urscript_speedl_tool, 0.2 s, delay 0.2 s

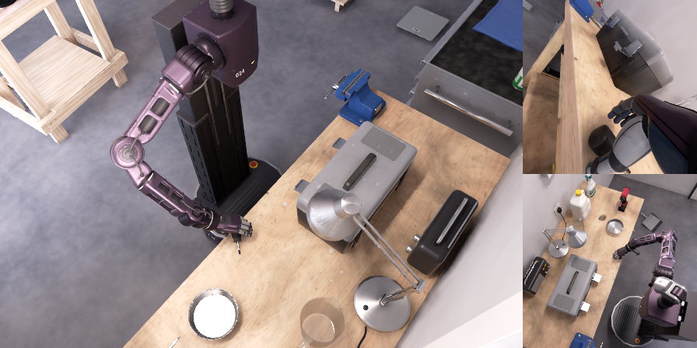R -132 1280 567, 20 98 -10, 97 -18 18, 66, tips 13 0 105, 18 79 105, 3 79 105, -10 79 102, -24 80 90. Camera 2183, -3 85 53, 100 4 0

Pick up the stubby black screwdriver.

speedl(in_tool([0.000, 0.000, 0.000, 0.00, 0.00, 0.00]), a=5)
rq_move(71)
set_thumb([0.000, 0.023, 0.001])
set_index([0.000, -0.026, 0.000])
set_middle([0.000, -0.024, 0.000])
set_ring([0.000, -0.023, 0.000])
set_little([0.005, -0.020, 0.010])
